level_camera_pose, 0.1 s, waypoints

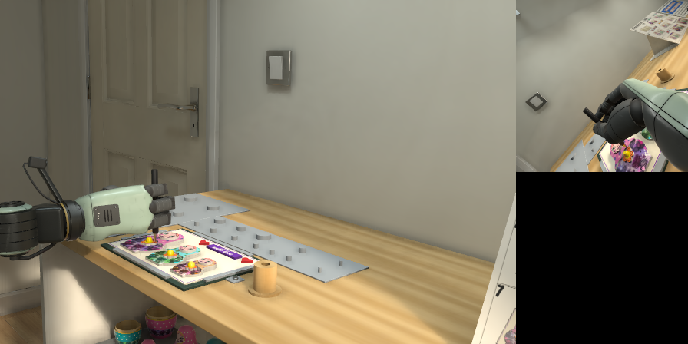R -186 232 1022, 28 8 96, 95 -13 -27, 5, tips 20 43 148, 28 68 149, 6 67 150, -16 63 145. Camera 1140, 0 18 98, 100 -3 0
R454558506528508596595487473005t500500500i500500500m500500500r500500500

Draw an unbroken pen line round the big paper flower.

R453558506528507596595487473000t503528488i499483493m500492496r500498500
